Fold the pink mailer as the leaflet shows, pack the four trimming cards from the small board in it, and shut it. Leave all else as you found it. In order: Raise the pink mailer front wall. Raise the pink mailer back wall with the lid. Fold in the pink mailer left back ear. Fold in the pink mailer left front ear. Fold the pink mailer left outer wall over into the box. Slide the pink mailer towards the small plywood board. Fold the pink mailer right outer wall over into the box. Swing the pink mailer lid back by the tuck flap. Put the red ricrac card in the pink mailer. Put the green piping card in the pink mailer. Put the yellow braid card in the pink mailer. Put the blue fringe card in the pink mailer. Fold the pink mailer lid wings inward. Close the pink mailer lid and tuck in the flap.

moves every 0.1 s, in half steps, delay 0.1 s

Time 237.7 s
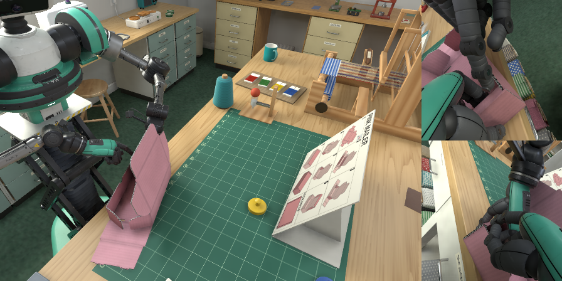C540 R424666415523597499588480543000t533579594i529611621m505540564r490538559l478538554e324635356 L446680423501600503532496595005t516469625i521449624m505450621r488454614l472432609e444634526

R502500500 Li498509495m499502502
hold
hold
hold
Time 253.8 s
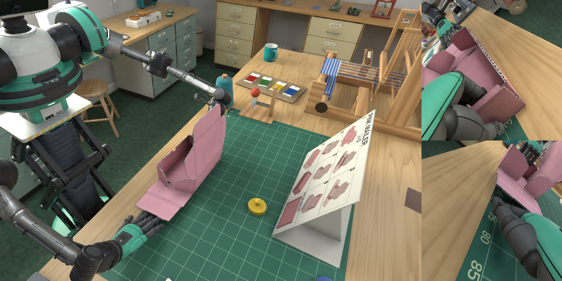C540 R448691357510597520543477587027t556604574i526640601m505650606r482644597l460623585e368626364 L493680453493599488556513582003t515465625i521447625m504448624r488450621l472448609e448627527

Rm500503496 L498502500504500498500t500501500i500499500m500499500r500499500l500499500
Lt500501500i499498500m499498500r500498500l500498500
L500502502504500500500t500501499i499498499m500497499r500497500l500497500
L500500502504500500500t500502499i500497500m500497500r500497500l500496500
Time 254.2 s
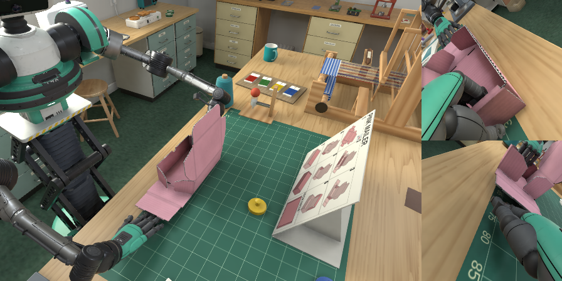C540 R448691357510597520543477587026t556604574i526641601m505650607r482644597l460623585e368626364 L493680453495599490556511582008t515468625i521445625m504446624r488448621l472447609e448627527

L498488502504496500500t500506499i500490500m500491501r500488500l500487500
Rr500500501 L498470502502490500500t500510500i500483500m500485501r500484500l500484500
Rr500501500 L498448502502486500500t500513500i500480500m500484501r500481500l500481500
L496434498500484500500t500515500i500482500m500483500r500481500l499483501
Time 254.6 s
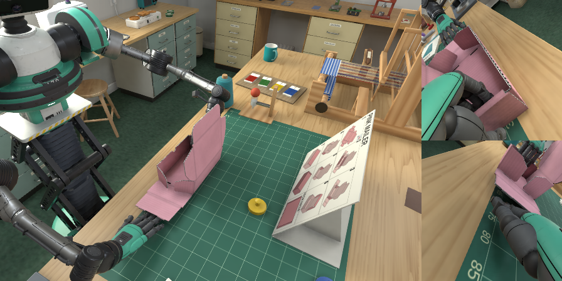C540 R448691357510597520543477587027t556604574i526641601m505650606r482645598l460623585e368626364 L493677454495600493552509585028t515476624i521432625m504434625r488435621l472432609e448626529

L493428493498486502500t500516500i500484501m500481501r500485501l500481500
L490432483494490503500t500517500i500484501m500480500r500483501l501486499
L483450463494494505500t500518500i500485500m500481500r500482500l501484495
L475472448492496505500t500518499i500486500m500482500r500480499l501486494
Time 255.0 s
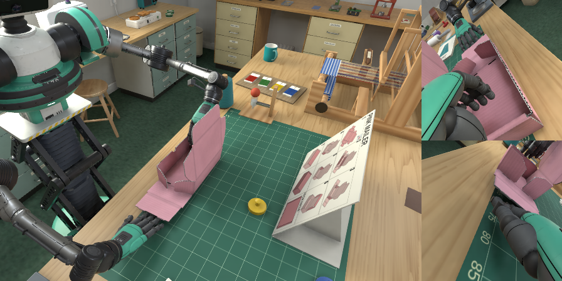C540 R448691357510597520543478587027t556604574i526641601m505650606r482645598l460623585e368626364 L491663451495599490545511589071t515495624i521409626m504411625r488413623l472410609e448623533

L470488436494496503500t500516498i500485498m500484499r500484498l500488494e506506481
L470494434494496503500r500489498
L470496434494496503500r500494499l500495497
L470500434492496503500
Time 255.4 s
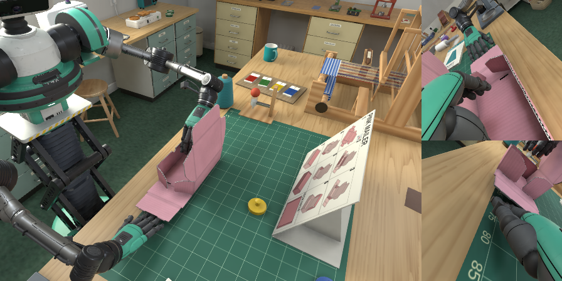C540 R448691357510597520543478587027t556604574i526641601m505650606r482645598l460623585e368626364 L485661439493599486542515589096t515514623i521394624m504392625r488393620l473398604e449624530

L470502434490496503500
L470506436490496503500
L470508436490494503500
L470512438490494505500
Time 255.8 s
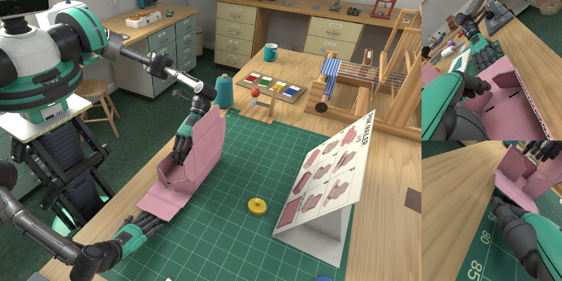C540 R448691357510597520543478587027t556604574i526641601m505650606r482645598l460623585e368626364 L479661425491598480539521590096t515514622i521394624m504392624r488391620l473395602e449627524

L470516438488494505500
L472520440486494503500
L477518452488496503500
L483514465492498503500
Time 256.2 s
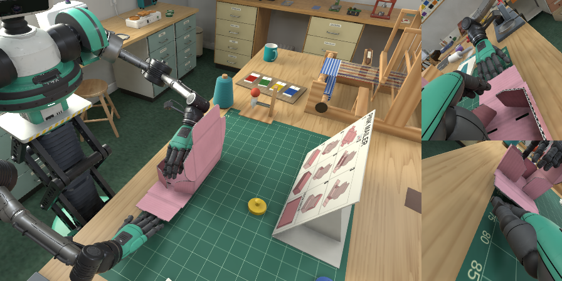C540 R448691357510597520543478587027t556604574i526641600m505650606r482645598l460623585e368626364 L473665413489596473535530589096t515514622i521394624m504392624r488391620l473395602e447632518

L492506483
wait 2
L498498500
hold
L500502500
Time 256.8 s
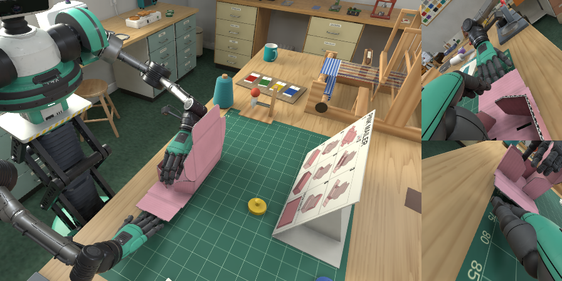C540 R448691357510597520543478587027t556604574i526641600m505650606r482645598l460623585e368626364 L471666409488595470534532589096t515514622i521394624m504392624r488391620l473395602e446634515

L500506500500502500500
L502510500500504500500e502496496
L504514500500506500500
L506518499500506500500
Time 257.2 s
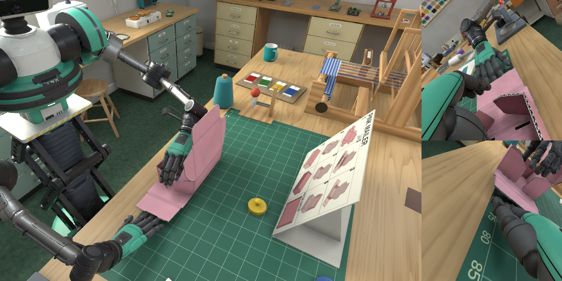C540 R448691357510597520543477587027t556604574i526641600m505650606r482645598l460623585e368626364 L472668409488595471535532588096t515514622i521394624m504392624r488391620l473395602e446634515

L502520500500506500500
L502520500500504500500
L502520500500504500500
L502520500
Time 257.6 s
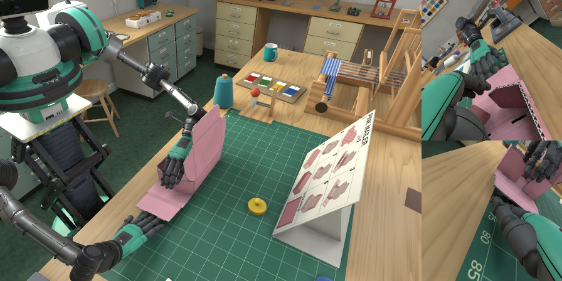C540 R448691357510597520543477587027t556604574i526641600m505650606r482645598l460623585e368626364 L472672409486595471539532587096t515514622i521394624m504392624r488391620l473395602e446634513

L500520500
Rm500499500 L500520502
Rm500503496r500498502 L500520502
Rr500497502 L500518500
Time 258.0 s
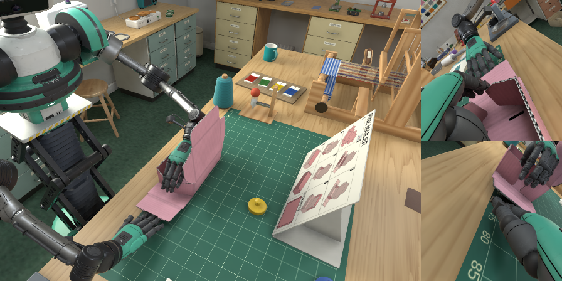C540 R448691357510597520543478587026t556604574i526641600m505648608r482645598l460623585e368626364 L473676409486595471539532586096t515514622i521394624m504392624r488391620l473395602e445636511

Rr500499501 L498514500
Rr500502497 L498516502
Rr500504495 Lt500499500
hold
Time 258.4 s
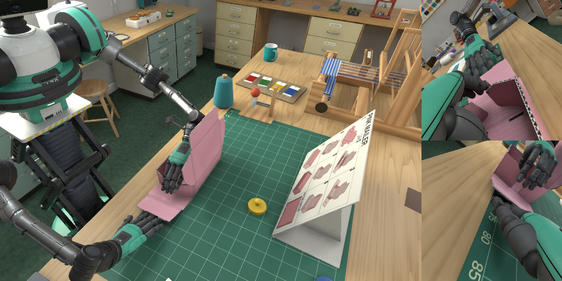C540 R448691357510597520543478587027t556604574i526641600m505650606r482643600l460623585e368626364 L472677409487595472540531586096t515515622i521394624m504392624r488391620l473395602e445636511

L500514502t500499499
hold
hold
Lt500498501
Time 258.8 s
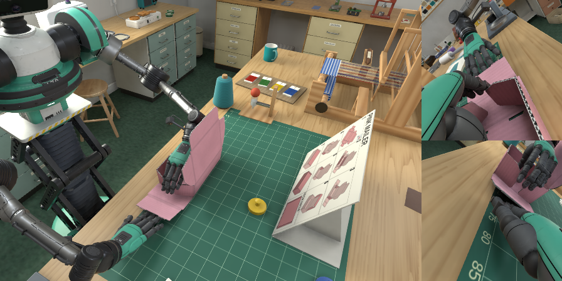C540 R448691357510597520543477587027t556604574i526641600m505650606r482645597l460623585e368626364 L473677409487595473540530587096t515515621i521394624m504392624r488391620l473395602e445636511

Rr501500500 Li501502500m500508501r500507501l500505503
Li501504501m500519501r499516503l500515507
Li501519504m500519501r498519503l500515507
Ri500503497r500500501 Li502519504m500517501r499519502
Li502520502m500514500r500519500l500506502
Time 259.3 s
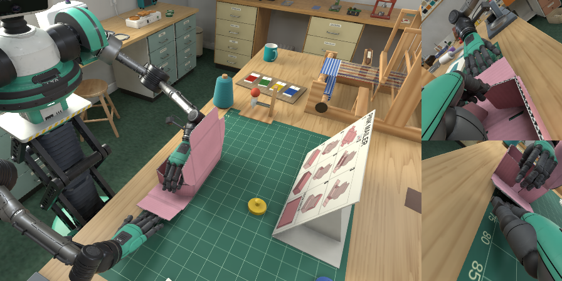C540 R448691357510597520543477587027t556604574i526641600m505650606r483645597l460623585e368626364 L473677409487595473540530587094t515515622i521404627m504408626r487406623l472407608e445636511

Ri501503496 Li502516500m500514500r501519498l500506502
Rr499501499 Lm500514499r501516498l499503501
Ri500500499r499500500 Li499508499m500511499
Rr500500499 Li497501499r500508499l500498499
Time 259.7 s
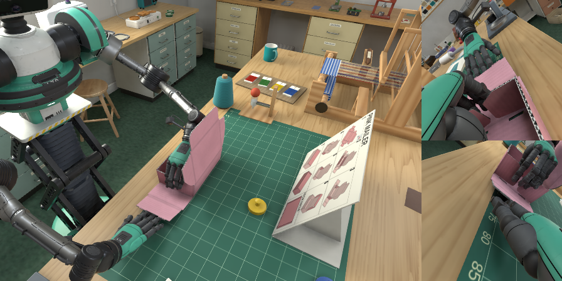C540 R448691357510597520543478587028t556604574i527644596m505650606r483645598l460623585e368626364 L473677409488595473540530587073t515515622i524427629m504426626r487429622l472414610e445636511

Ri500499501 Li495495499r500508499l501497499
Li496494499r500508498
Rr500501499 Li500501498r501504499
Li502507498r501499500
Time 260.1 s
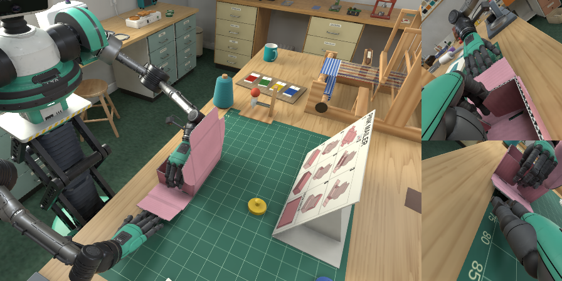C540 R448691357510597520543477587028t556604574i527643597m505650606r482644598l460623585e368626364 L473677409488595473540530587071t515515622i519425628m504432625r487438621l473413610e445636511

Li502508498r501493501
R502498502500502500500 Li501509498r500493501
R500494504 Li501510498r499497501
R501488506500504500500r500501499 Li500509498r499500500
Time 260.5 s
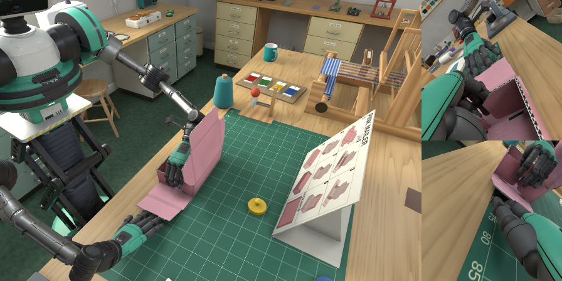C540 R448691357510597520543477587028t556604574i527643597m505650606r482644598l460623585e367626364 L473677409488595473540530587067t515515622i521433625m504432625r488433621l473412609e445636511

R501482508e476500482 Li500505499
R505480510 Li499498500
R507478509502498498500 Li499491502r500502500
R509478511504496498500 Li499490502
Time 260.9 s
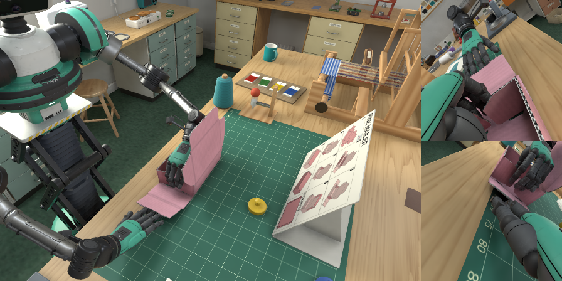C540 R448688359510597520545478586028t556604574i527643597m505650606r482645598l460623585e363627361 L473677409488595473540530587064t515515622i521440624m504432625r488433622l473412609e445636511

R509478511 Li500496501
R509478513r500501498 Li500501500
R509478513502500500500
R507478513r500502498 Li501503499r500500499
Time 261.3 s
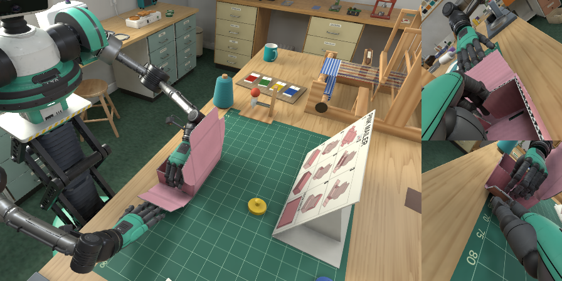C540 R449683361511597522543476587028t556604574i527643597m505650606r482644598l460623585e363626361 L473677409487595473540530587068t515515622i521432626m504432625r488434622l473412609e445636511

R509478513502500498500r500501499 Li501504499r500499499
R509480513502500498500r500501499 Li501504499
R509482515m500504495r500501499
R510482517504500500500m499505494 Li500501500r500500501
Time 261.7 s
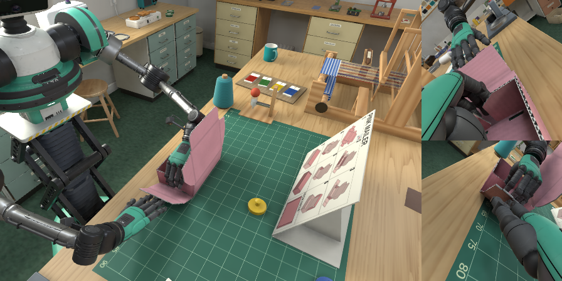C540 R451679364512597523543475587027t556604574i527643597m505649607r482645597l460623585e362626360 L473677409488595473540530587066t515515622i522436625m504432625r488433621l473412609e445636511

R510482517m499505493r500500501 Li499499500
R509484515m499505492r500499501 Li498497501
R509488511m500505492 Li499497501
R507494507m500505492 Li500499500
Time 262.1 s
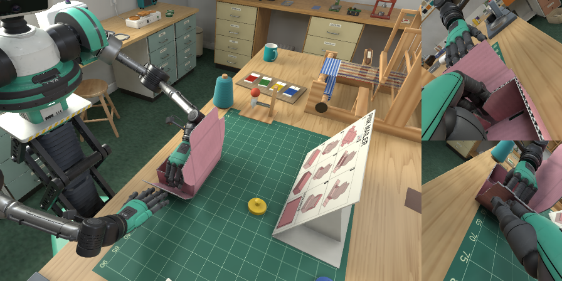C540 R452675367512596524543473586028t556604574i527643597m504650606r482645597l460623585e362626360 L473677409488595473540530587066t515515622i521435625m504432625r488433622l473412609e445636511

R500502498m500505492 L502500500500500500500
Rm499504491
hold
R500500500m500503493
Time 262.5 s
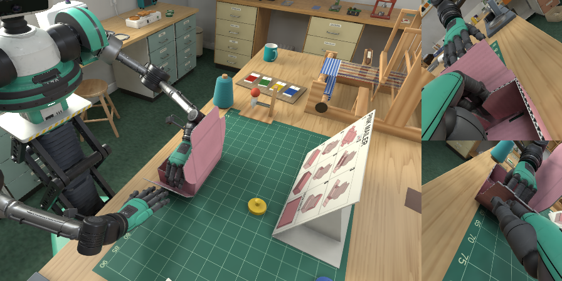C540 R452675367512596524543473586030t556604574i527643597m504654602r482645598l460623585e362626360 L473677409488596474540528587066t515514622i521434625m504432625r488433622l473412609e446635511

Rm500503494 L498500500
hold
Rm500502498
hold
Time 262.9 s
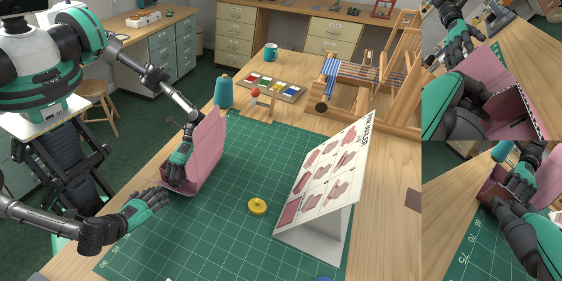C540 R452675367512596524543473586030t556604574i527643597m504654597r482645598l460623585e362626360 L473677409488596473540529587066t515514622i521434625m504432625r488433622l473412609e446635511

R502502504494500503500m500501500
R505504510487500507500
R507504511487500507500m501500501 Li501500501
Rm501500501
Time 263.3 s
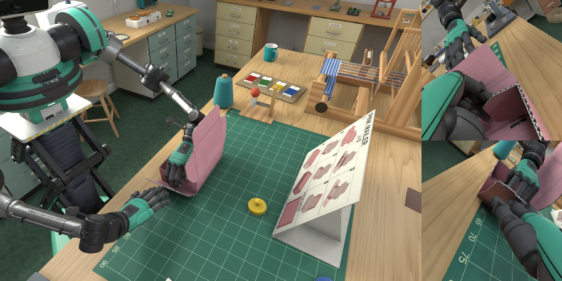C540 R453676368510597520544478587030t556604574i527643597m504655597r482645598l460623585e362625360 L473677409488596473540530587066t515514622i521434625m504432625r488433622l473412609e445635511

Rm500500501 Li501499501
Rm500500501
Rm500500501 Li500498500
Rm500500501 Li499497499
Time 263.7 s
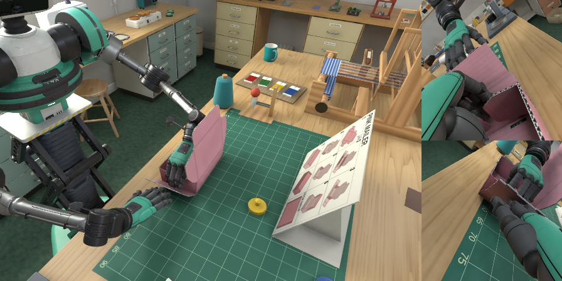C540 R453676368508598517544481588030t556604574i527643597m505654600r482645598l460623585e363625360 L473677409488595473540530587066t515514622i522435626m504432625r488433622l473412609e445635511

Rm500498503 Li498497499
Rm500499501
Rt516489504i499498502m500498501 Li500501500
Rt530460518i497494505m500497501r501498502l501500500
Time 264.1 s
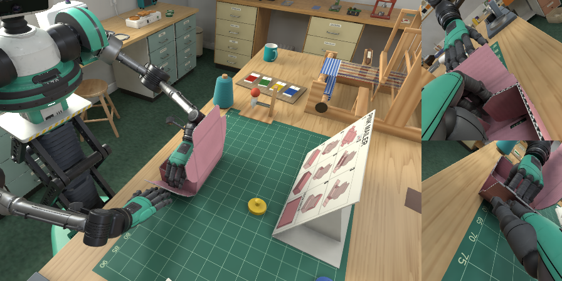C540 R453676368508598517544481588029t556604574i527643597m505652603r482645598l460623585e363625360 L473677409488596473540530587067t515514622i520432625m504432625r488433622l473412609e445635511

Rt521427534i495490508m500487505r503496503l504501500
Rt484403536i495489507m500482504r504490505l507500501
Rt440402519m499488502r504489505l508500501
Rt438431500m499496499l505502498
